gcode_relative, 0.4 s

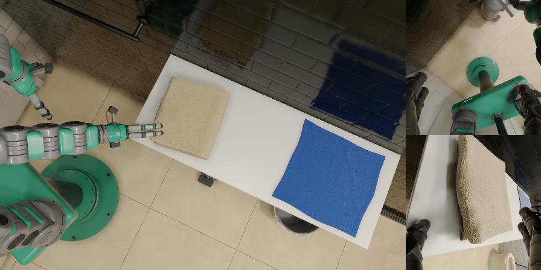R 572 -299 1079, 71 -38 -59, 28 -62 73, 126, tips 0 -73 146, 12 74 147, -12 74 147. L 433 -51 1248, 0 0 -100, -50 -86 0, 126, tips 0 75 145, 12 -74 147, -12 -74 147. Camera 525 -603 2175, 14 14 -98, 69 -72 0

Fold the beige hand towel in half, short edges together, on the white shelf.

T1 G91 G1 X-24.7 Y6.2 Z29.8 A6.7 B3.2 C0.2 S126.1
T1 M100 (thumb) 0.0 8.7 4.8
T2 G91 G1 X0.0 Y-0.1 Z0.0
